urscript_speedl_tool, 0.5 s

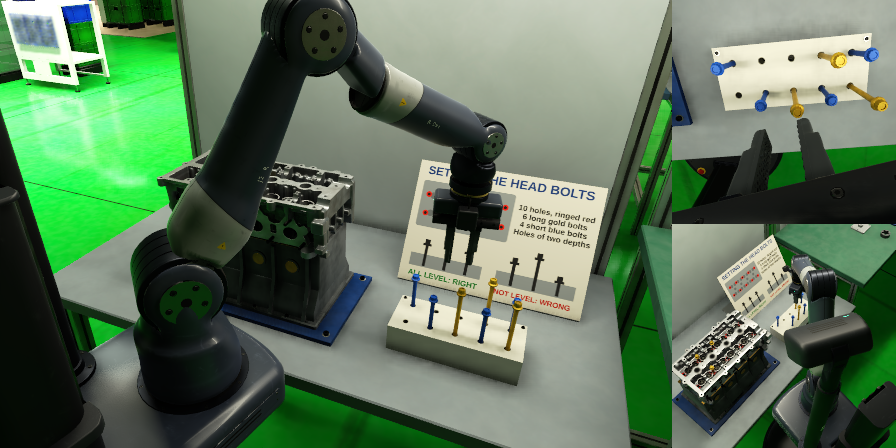R 228 481 760, -1 100 0, 98 1 -19, 27. Base. Camera 718, 1 48 88, 100 -1 0

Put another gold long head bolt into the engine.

speedl(in_tool([-0.013, 0.027, 0.046, 0.00, 0.00, 0.00]), a=5)
rq_move(192)
set_base([0.000, 0.000, 0.000])
